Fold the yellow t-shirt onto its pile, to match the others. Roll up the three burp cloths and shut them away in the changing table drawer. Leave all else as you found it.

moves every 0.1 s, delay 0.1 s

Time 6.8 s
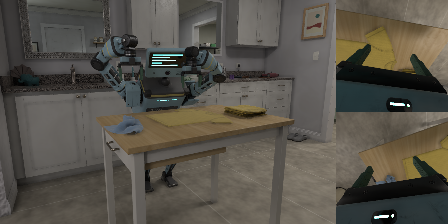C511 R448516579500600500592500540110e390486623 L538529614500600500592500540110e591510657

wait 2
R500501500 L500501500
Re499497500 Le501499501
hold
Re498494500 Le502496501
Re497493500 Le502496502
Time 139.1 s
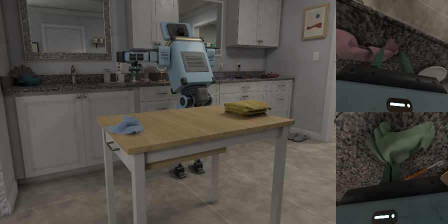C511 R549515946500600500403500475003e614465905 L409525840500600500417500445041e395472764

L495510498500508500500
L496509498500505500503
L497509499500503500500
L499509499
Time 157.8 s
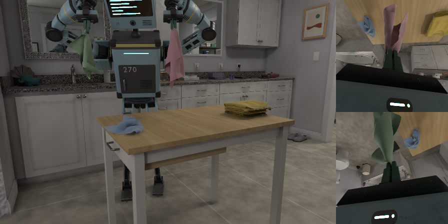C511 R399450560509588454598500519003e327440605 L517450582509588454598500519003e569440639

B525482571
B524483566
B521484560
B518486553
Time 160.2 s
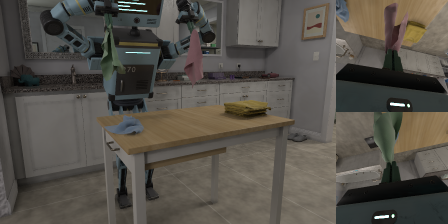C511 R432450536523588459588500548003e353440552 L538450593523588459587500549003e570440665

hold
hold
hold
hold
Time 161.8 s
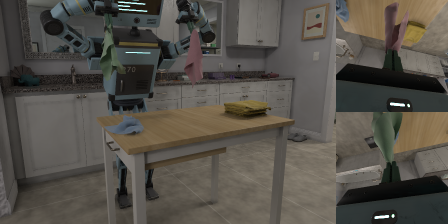C511 R432450536523588459588500548003e353440552 L538450593523588459587500549003e570440665

hold
hold
hold
hold
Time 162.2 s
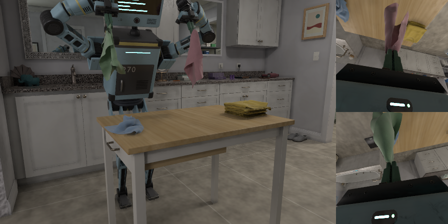C511 R432450536523588459588500548003e353440552 L538450593523588459587500549003e570440665

hold
hold
hold
hold
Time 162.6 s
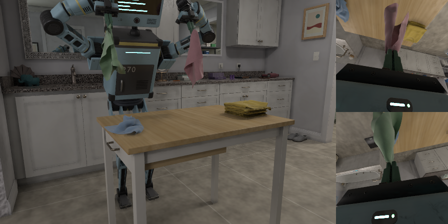C511 R432450536523588459588500548003e353440552 L538450593523588459587500549003e570440665

hold
hold
hold
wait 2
R503506505501500501500 L500502499500495502500e499495502
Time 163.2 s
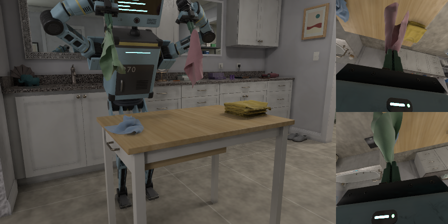C511 R432450536523588459588500548003e353440552 L538450593523588459587500549003e570440665

R507513510503500501500 L500503499500489505500e497492504
R510517514504500502500 L501504498500486506500e497494502
R511519516504500502500 L501505498500486506500
R512518519504500502500 L500504498499486507500
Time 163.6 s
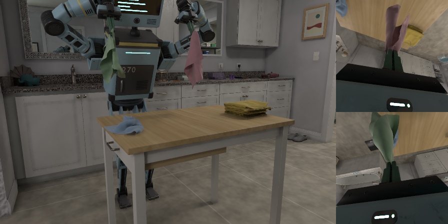C511 R435456541521590462588500548003e356440551 L538451592523590463578506562003e569437665

R513522520504500502500 L500506498500485507500
R514523521504500502500 L501506498500485507500
R515525521505500502500 L500506497500485507500
R515525521505500502500e516500495 L500506497500484507500
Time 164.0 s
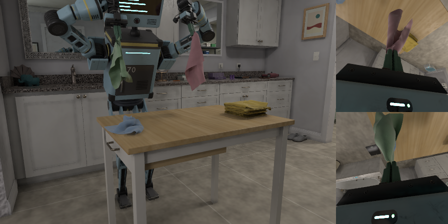C511 R441465549517593468588500548003e362441548 L538454591521592467561514578003e568438663

R514526521505500502500e517500495 L500507497500484507500
R513526520504500502500e517502495 L500507497500484507500
R513525518504500502500 L500508497500484507500
R511525516504500502500 L500507497500484507500
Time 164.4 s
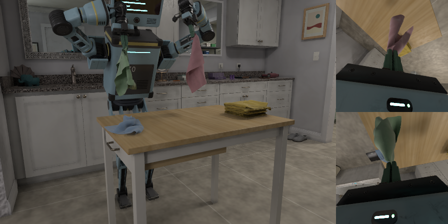C511 R447477558514595474588500548003e370442546 L538457590519594472539519590003e568438662

R509524514504500502500 L499506497500484507500
R507523511504500502500 L499507497500485507500
R505522508504500502500 L499507497500485507500
R502522505504500502500 L499507497500484506500
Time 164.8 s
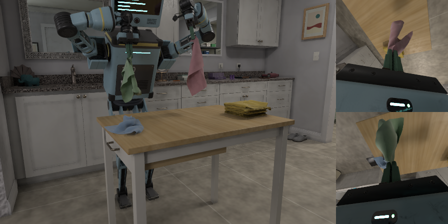C511 R451487564511597480588500548003e376446544 L538460588514596476514522597003e568439660

R501521503504500501500 L498506497500484505500
R500520502503500501500 L498506497500484504500e498497498
R499518501503500502500 L499507497501484504500
R500517500503500502500 L498507498501484504500
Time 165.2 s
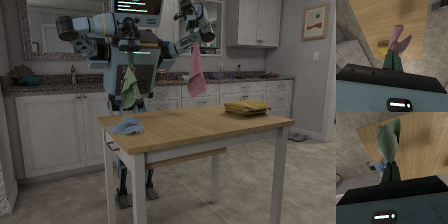C511 R451496565508598485588500547003e377451542 L537463587513597480488522597003e568439659

R500518500503500501500 L498508497501484504500
R500518500503500501500e500508498 L497507497501484503500
R499519500503500501500e500507499 L497507497501484503500
R499519500502500501500 L497507496500484504500
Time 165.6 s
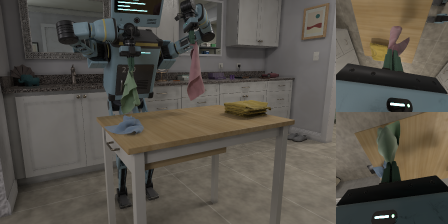C511 R451504565506599489588500547003e377455541 L536466586512598484464519591003e567438657

R498520499502500502500 L497509496501483504500
R497517496502500501500 L496506497501484504500
R495518495503500501500 L496507497501484504500
R493518493503500501500 L496507497501484504500
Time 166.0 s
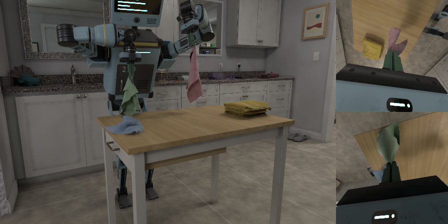C511 R450513564504600493588500547003e375460541 L535469584509599488441515579003e566439654

R492519490503500501500 L496507497501484503500
R491518488502500501500 L497506497501484503500
R489518487502500501500 L496506497500484504500
R489518486502500501500 L496506497500484503500
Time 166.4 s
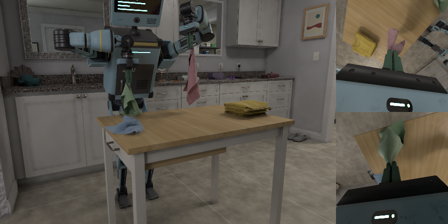C511 R446522559502600497588499547003e370465541 L533472583506599491421510560003e566440652

R489518486502500501500 L497506498501483503500e497497498
R489518486501500501500e489507502 L497505498501483502500
R489519487501500501500 L497504498501483501500
R490517486 L497504498501482501500
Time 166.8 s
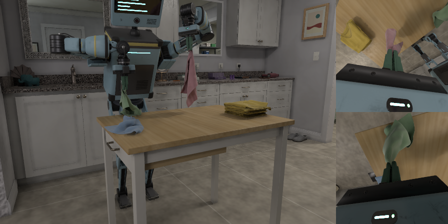C511 R442529554501600499588500547003e365469542 L532475582505600494409507541003e564439651

R490518487 L497506498501482502500
R490518486 L496505498500482502500
R490519486 L496504498500482501500
R490520486 L497504498501482501500
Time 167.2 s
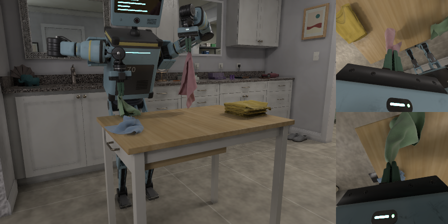C511 R437537547500600500588500547003e360473543 L530477581503600496401504514003e564439650

R490520485 L497505498501482501500
R488521484 L497505498501482501500
R488520484 L497504498501483502500
R489520485e494504503 L497504498501483502500
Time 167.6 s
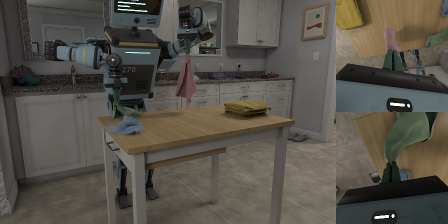C511 R433546541500600500588500547003e356477544 L529479580503600498401502487003e563438648

R490519485 L497504499501484501500
R490518487 L497503499500485501500
R491516489 L498503498500487501500
R493512491 L498502498501489501500
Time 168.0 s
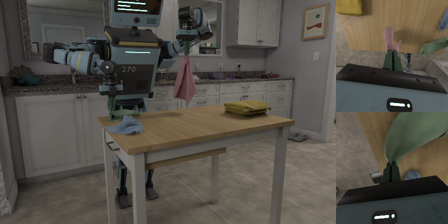C511 R428554535500600500588500547003e354479545 L528480579501600499407501464003e562438647

R495510493 L498502499501490501500
R497506496
L500500500500498500500
hold
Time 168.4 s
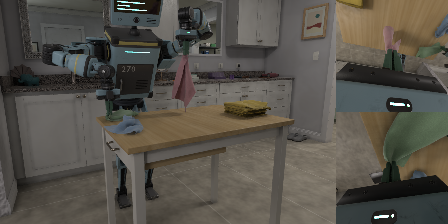C511 R426558532500600500588500547003e353480546 L527481579500600500412500453003e562438647

hold
hold
hold
hold
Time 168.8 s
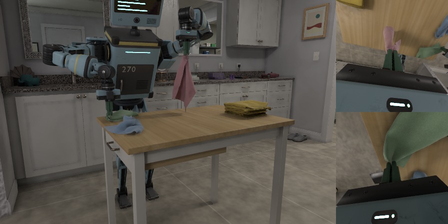C511 R426558532500600500588500547003e353480546 L527481579500600500412500453003e562438647

hold
hold
hold
hold
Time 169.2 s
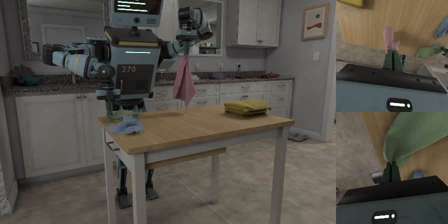C511 R426558532500600500588500547003e353480546 L527481579500600500412500453003e562438647

hold
hold
hold
hold
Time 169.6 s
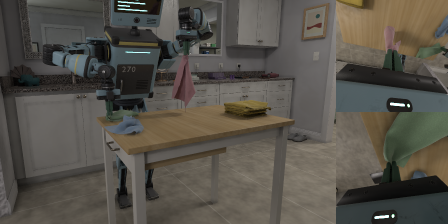C511 R426558532500600500588500547003e353480546 L527481579500600500412500453003e562438647

hold
hold
hold
hold
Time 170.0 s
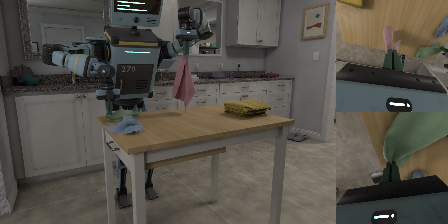C511 R426558532500600500588500547003e353480546 L527481579500600500412500453003e562438647

hold
R500500500500500500517
hold
hold
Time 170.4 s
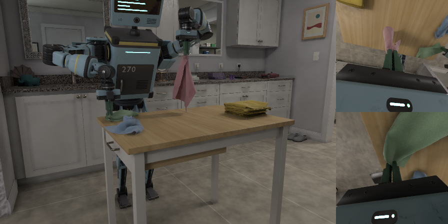C511 R426558532500600500588500547019e353480546 L527481579500600500412500453003e562438647

hold
R500500500500500500520
hold
hold
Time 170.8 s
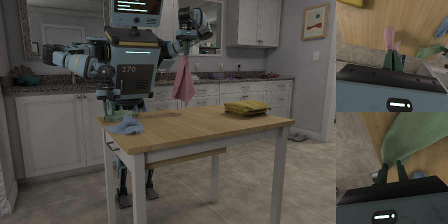C511 R426558532500600500588500547039e353480546 L527481579500600500412500453003e562438647

hold
hold
R501497500
R502493501500500500503
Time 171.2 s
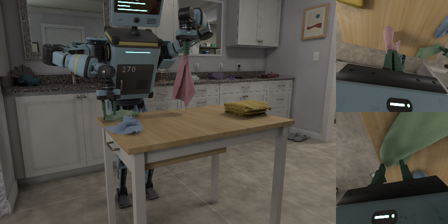C511 R426558532500600500588500547040e353480546 L527481579500600500412500453003e562438647

R504487502
R505482502500500500503
R506477503
R508473504
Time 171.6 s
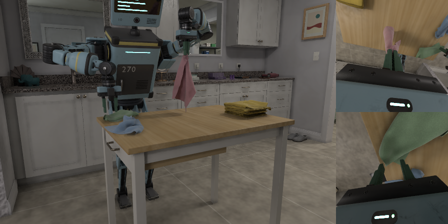C511 R428550533501600500588500547044e354478545 L527481579500600500412500453003e562438647

R509470504e505486497
R509469504500500501503e506484497
R508469504e506486497
R508471505501499500500e505488498 Le499498502
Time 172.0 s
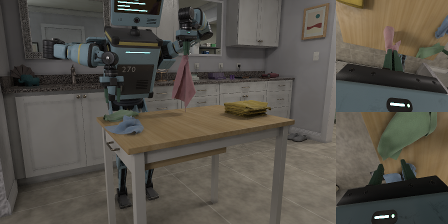C511 R432538535500600499588500547047e356471544 L527481579500600500412500453003e562438647

R507473505
R507474503500500500503 L500498500
R505480502
R504486501
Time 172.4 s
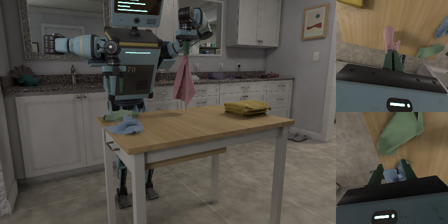C511 R435526537500600500588500548050e358467544 L527481579500600500412500453003e562437647

R502492501
hold
hold
hold
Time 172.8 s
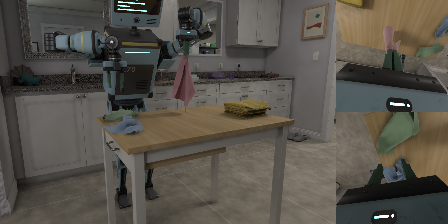C511 R436523537500600500588500548050e359467544 L527481579500600500412500453003e562437647

L500499498500505500500
L500498497500511500500
L500497496500514500500
L500496495500514500500
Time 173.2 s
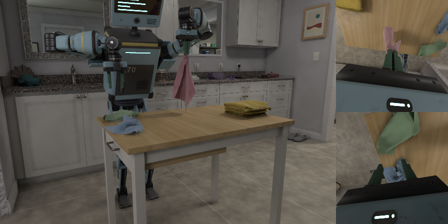C511 R436523537500600500588500548050e359467544 L527480578500600500406500465003e561438646

L500496495500514500500
L500496495500515500500
L501495494500516500500
L501495493500517500500
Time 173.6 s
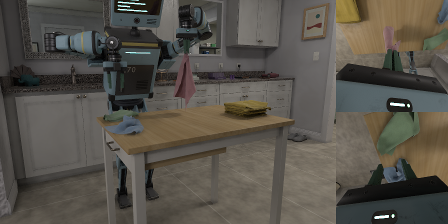C511 R435523537500600500588500548050e359467544 L528478575500600500401500488003e560438644

L500495493500517500500
L500495493500517500500
L501494493500517500500
L501494493500517500500
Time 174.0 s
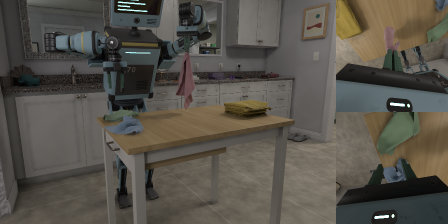C511 R435523537500600500588500548050e359467543 L528476572500600500401500514003e559439641

L500494492500517500500
L500494493500517500500e495497495
L501494493500517500500e495496495
L501494493500516500500
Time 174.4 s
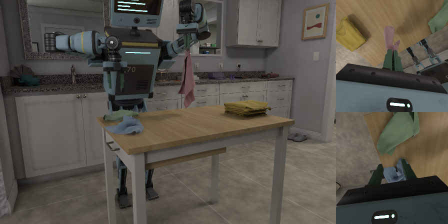C511 R435523537500600500588500548050e359466544 L528473569500600500408500539003e557438638

L501496493500516500500
L500495493499516500500
L500494493499516500500
L500495494500516499500e493494496
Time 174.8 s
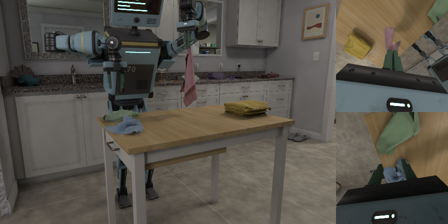C511 R436523537500600500588500548050e359466544 L528471566500600500420500560003e555438635

L501495494500515499500e492490497
L500495494500514500500e493493497
L500496494500513500500
L501496495500512500500
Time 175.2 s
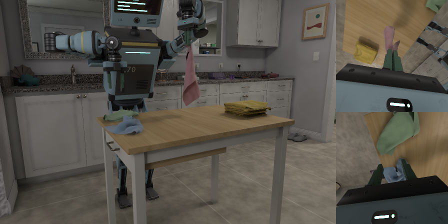C511 R435523537500600500588500548050e359467544 L529469563501600500437500578003e552436634

L501496496500511500500
L500497496500511500500
R500500500 L500497497500510500500
L501498498500508500500
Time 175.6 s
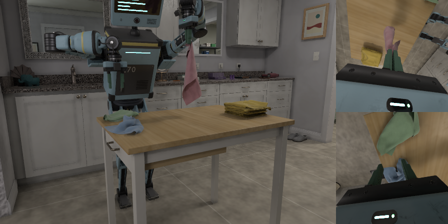C511 R435523537500600500588500548050e359467544 L529467562500600500449500586003e550436632

L500499499500504500500
L500500499
hold
L500500500
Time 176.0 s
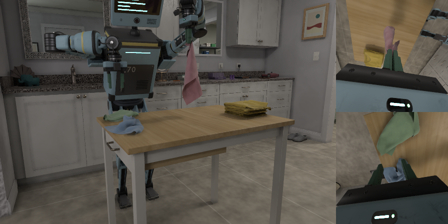C511 R436523537500600500588500548050e359467544 L529467561500600500452500588003e550436632

hold
R501500500500499500500
R503501499499498499500
R506502497499496497500
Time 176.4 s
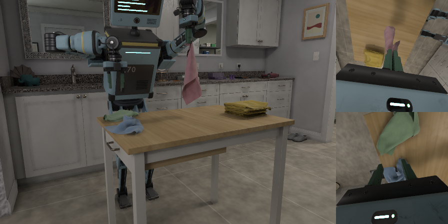C511 R436524537501600499587499550050e359467543 L529467561500600500452500588003e550436632

R508503495498494496500
R511504494497492496500
R515505493496489495500e503500499
R519506491495487493500e504501499
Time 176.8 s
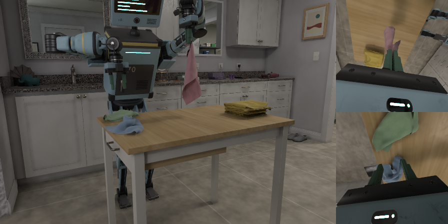C511 R441525534508600496580496560050e360468543 L529467561500600500452500588003e550436632

R521506490494485492500e505503498
R523507489493482492500e505505498
R526505487491480491500e506506498
R529504487489479490500e506505498
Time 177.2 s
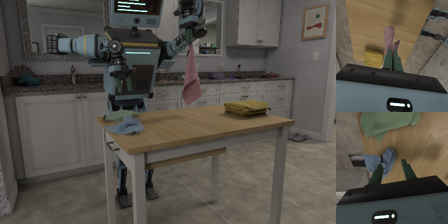C511 R452527529522597489561495579050e363469542 L529467561500600500452500588003e550436632

R530507489487477491500e507507498
R532503488485475490500e507507498
R533502488484474490500e507507498
R533503490482472491500
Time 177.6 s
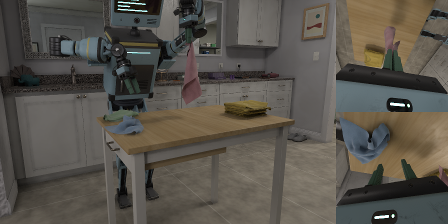C511 R465530524541589482528507596050e366472541 L529468561500600500452500588003e550436632

R535498491479471490500
R535499493477471490500
R536497496475470491500
R535496499473470491500
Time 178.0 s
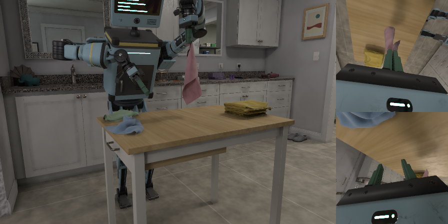C511 R481529522562575477487539591050e370477541 L529467561500600500452500588003e550436632

R534495503471470491500
R532495506470470491500
R530494510469471491500e509512501
R528494513467471491500e509515501
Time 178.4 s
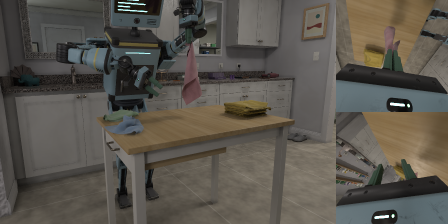C511 R495527524581555481461576552050e375481540 L529467561500600500452500588003e550436632

R525493516467473490500e509513501
R522495520467474490500e509513501
R520493522467475490500e509512501
R517496525468477489500
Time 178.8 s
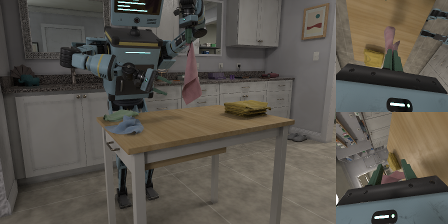C511 R505524533594535494465593493050e379486541 L529467561500600500452500588003e550436632

R514497526469478488500
R511497528469479488500
R508499528471481488500e508510502
R506499529473482487500e508509502
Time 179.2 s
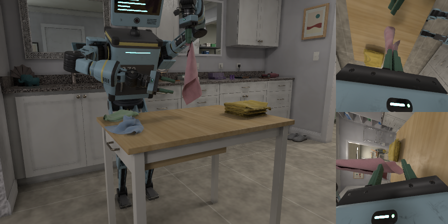C511 R510523545597518513492582444050e383491542 L529467561500600500452500588003e550436632

R503500527475484487500e507509502
R501502526477485488500
R500502525479486488500
R498502523481488489500
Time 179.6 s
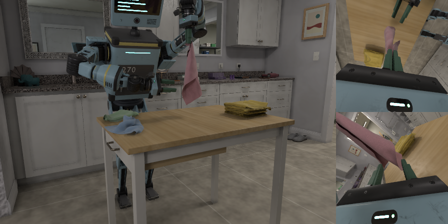C511 R511523556595507531522556420050e386495543 L529467561500600500452500588003e550436632

R497502521484490490500e504505502
R497502519486491491500e505503501
R497502515488492492500e505503501
R497502513491493493500e504504501
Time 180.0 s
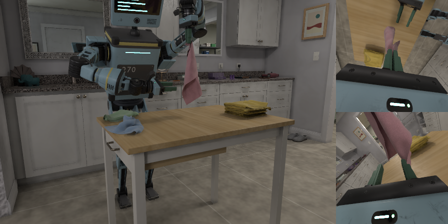C511 R509524564590502543540533414050e387497543 L529467561500600500452500588003e550436632

R498501509493495495500e503502501
R499501506495497497500e502502501
R499500503498498498500e501501501
Re500501500
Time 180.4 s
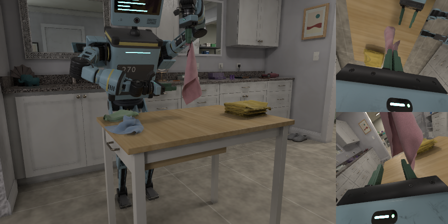C511 R509525567588500548546524415050e388498544 L529467561500600500452500588003e550436632

R500500500500500500500
R500500500
hold
R500500500500500500497
